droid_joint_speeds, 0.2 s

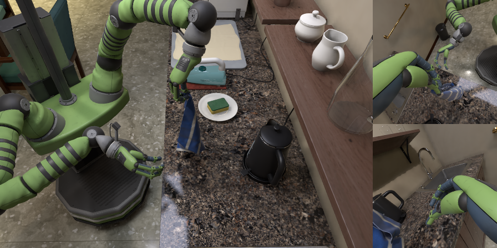R joints 40 82 83 128 22 -73 -40, 653 19 151, 49 73 -48, 86 -49 13, 31, tips 14 18 147, 23 65 144, 7 64 144. L joints -36 39 -47 47 -149 -100 98, 646 167 395, -2 25 -97, -10 96 25, 0, tips 14 -35 146, 24 -48 144, 7 -49 144. Torso joints 479. Camera 1096 -303 991, -45 47 -76, 72 70 1

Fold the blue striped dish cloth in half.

[-0.17, 0.16, -0.04, 0.03, -0.22, -0.32, 0.32, 0.74, 0.000, 0.000, 0.000, 0.000, 0.000, 0.000, 0.000, 0.000, 0.000, -0.14, -0.06, -0.15, 0.19, -0.02, 0.24, 0.37, 1.00, 0.000, 0.000, 0.000, 0.000, 0.000, 0.000, 0.000, 0.000, 0.000, 0.000]
